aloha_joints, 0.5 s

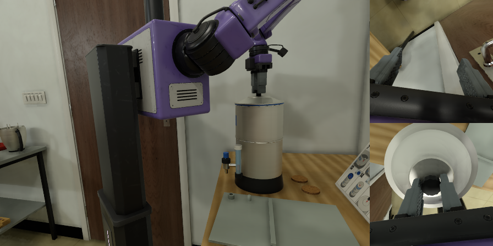R joints 140 40 56 122 97 89 62, 390 -127 368, -1 0 -100, -38 -93 0, 31. L joints 148 110 47 136 -36 -144 89, 325 385 312, 0 0 -100, 0 100 0, 94. Torso joints 846. Base. Camera -271 -642 398, 53 83 -17, 84 -55 -6
[2.580, 1.924, 0.816, 2.366, -0.625, -2.520, 1.556, 1.00, 2.440, 0.705, 0.975, 2.131, 1.688, 1.548, 1.080, 0.33, 0.846, 0.000, 0.000, 0.000]

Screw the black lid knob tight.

[2.580, 1.922, 0.815, 2.366, -0.625, -2.518, 1.556, 1.00, 2.474, 0.692, 0.937, 2.137, 1.723, 1.509, 2.424, 0.29, 0.846, 0.000, 0.000, 0.000]
